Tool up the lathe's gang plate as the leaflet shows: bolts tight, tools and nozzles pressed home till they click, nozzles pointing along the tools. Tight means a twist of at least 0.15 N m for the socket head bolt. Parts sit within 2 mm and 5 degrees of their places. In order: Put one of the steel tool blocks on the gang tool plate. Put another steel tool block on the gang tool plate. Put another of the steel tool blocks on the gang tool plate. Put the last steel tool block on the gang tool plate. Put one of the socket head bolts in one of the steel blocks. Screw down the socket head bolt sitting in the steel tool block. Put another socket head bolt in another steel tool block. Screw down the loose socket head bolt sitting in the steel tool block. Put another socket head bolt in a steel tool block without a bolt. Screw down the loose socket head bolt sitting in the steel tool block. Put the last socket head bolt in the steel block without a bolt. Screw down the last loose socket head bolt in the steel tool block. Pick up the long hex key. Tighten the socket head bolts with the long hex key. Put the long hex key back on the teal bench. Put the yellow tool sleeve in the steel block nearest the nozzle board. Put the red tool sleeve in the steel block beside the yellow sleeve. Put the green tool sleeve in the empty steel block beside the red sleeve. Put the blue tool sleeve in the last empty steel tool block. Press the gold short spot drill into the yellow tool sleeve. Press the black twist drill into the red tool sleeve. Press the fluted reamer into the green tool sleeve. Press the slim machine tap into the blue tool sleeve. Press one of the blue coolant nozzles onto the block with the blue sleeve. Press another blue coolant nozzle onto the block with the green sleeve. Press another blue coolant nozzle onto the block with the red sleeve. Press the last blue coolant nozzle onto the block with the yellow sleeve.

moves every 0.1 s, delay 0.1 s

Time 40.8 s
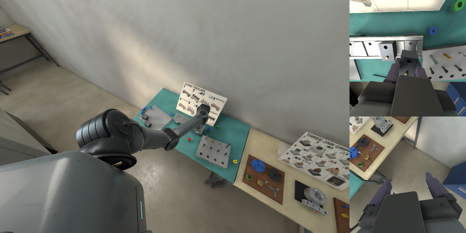C556 R610678182562579504521489403094e494655148 L550718373499600500576501435040e491644309 E576556

L511508509500485499500
L506514504500492500500
L502515502
L500510500
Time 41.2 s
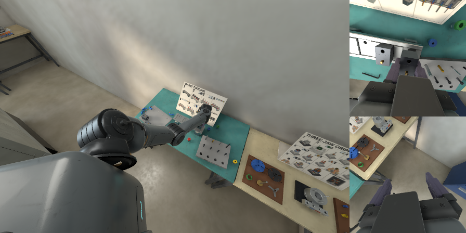C556 R610678182562579504521489403094e494655148 L554723376500600500586500449040e498638313 E576556

L501502501
hold
L501498501
hold
hold
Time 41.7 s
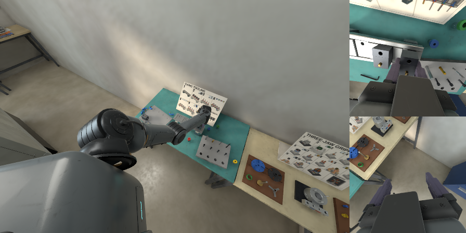C556 R610678182562579504521489403094e494655148 L554725376500600500586500448040e499637314 E576556

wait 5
L500499500500499503500
L499501499499499505500
L500502500499499505500
L500502501499499504500
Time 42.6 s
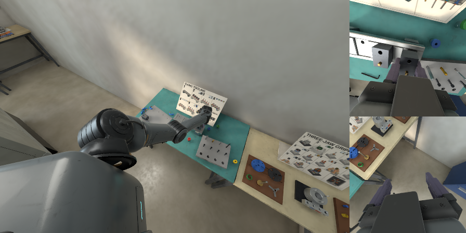C556 R610678182562579504521489403094e494655148 L554726375496600499586503449040e501635316 E576556

L501502500499500502500
L501502501
L500502501
L501501501
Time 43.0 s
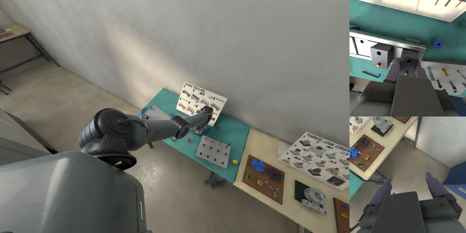C556 R610678182562579504521489403094e494655148 L554728375492600498586506450040e504631320 E576556

L503499501
L503500501
L503500501
L503499501
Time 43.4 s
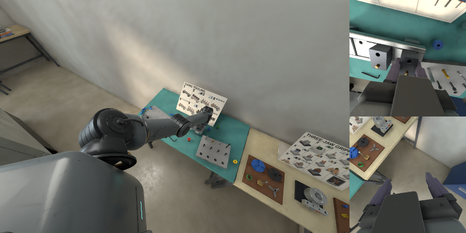C556 R610678182562579504521489403094e494655148 L554729375492600498586506450040e505629321 E576556

L502498501501500498500
L501499501501500496500
L501500501501499495500
L500501501501499495500
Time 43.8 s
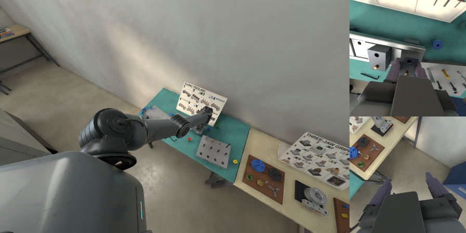C556 R610678182561579504521489403094e494655148 L554729375494600498586504449040e504631320 E576556

L500501501
L500501501501499499500
L500501501
hold
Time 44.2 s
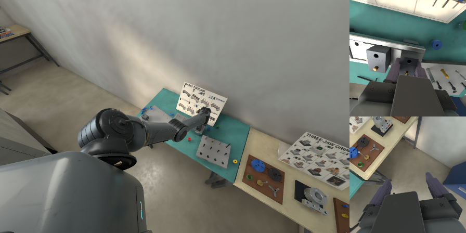C556 R610678182562579504521489403094e494655148 L554730375499600499586500449040e501635317 E576556

L500501501501500500500
hold
hold
L501498501500500500500
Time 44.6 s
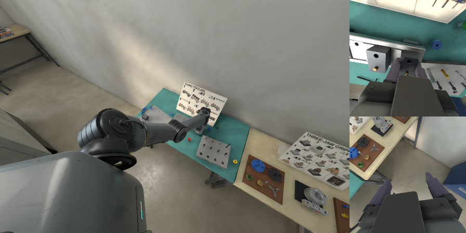C556 R610678182561579504521489403094e494655148 L554730375500600500586500449040e501635316 E576556

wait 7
L500498500500500500514
L500500500500500500512
L501500501
hold
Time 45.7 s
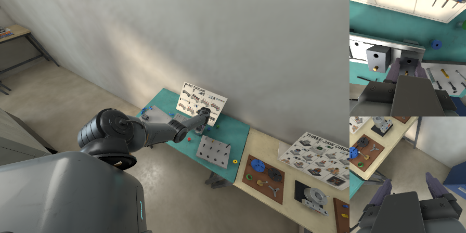C556 R610678182562579504521489403094e494655148 L554730375500600499586500449040e501635316 E576556

hold
hold
hold
L499493500
